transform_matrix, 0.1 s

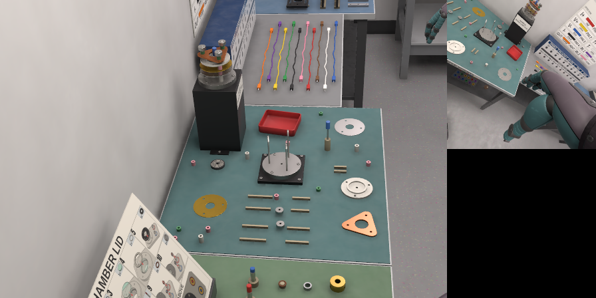R 259 -313 314, 0 0 -100, 100 0 0, 96, tips 15 -12 123, 21 106 124, 4 106 125, -13 107 122, -28 104 102. Base. Camera 442 1378 1180, 23 -77 -60, -97 -23 -8
matrix: 0.000 1.000 -0.001 0.259 1.000 0.000 0.001 -0.313 0.001 -0.001 -1.000 0.314; gripper: 0.096; thumb: 0.015 -0.012 0.123; index: 0.021 0.106 0.124; middle: 0.004 0.106 0.125; ring: -0.013 0.107 0.122; little: -0.028 0.104 0.102
base: 0.000 0.000 0.000

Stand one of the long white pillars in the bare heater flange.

matrix: 0.000 1.000 0.000 0.258 1.000 0.000 0.000 -0.313 0.000 0.000 -1.000 0.314
base: 0.003 0.000 0.000
